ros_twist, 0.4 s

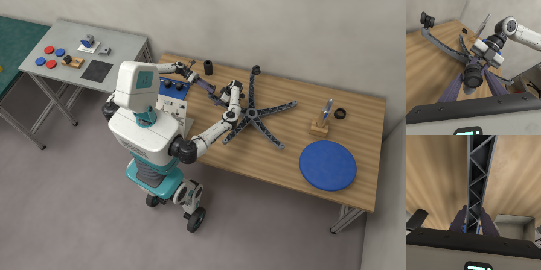R 597 -62 95, -6 50 -86, -99 -12 0, 38. L 606 -19 186, 8 -91 -42, -68 -35 64, 66. Base. Camera -418 -763 1806, 38 33 -87, 53 -84 -9

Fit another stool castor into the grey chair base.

right_twist: {linear: {x: 0.000, y: 0.000, z: 0.000}, angular: {x: 0.00, y: 0.00, z: 0.00}}
right_gripper: {position: 0.028}
left_twist: {linear: {x: -0.008, y: 0.026, z: 0.004}, angular: {x: 0.00, y: 0.00, z: 0.00}}
left_gripper: {position: 0.066}
cmd_vel: {linear: {x: 0.000, y: 0.000}, angular: {z: 0.000}}
